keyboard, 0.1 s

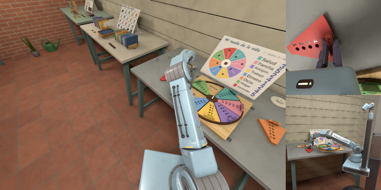R 267 567 728, -14 94 31, 91 0 42, 11. Base. Camera 1448, 0 76 65, 100 0 0

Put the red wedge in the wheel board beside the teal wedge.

> r1 x11
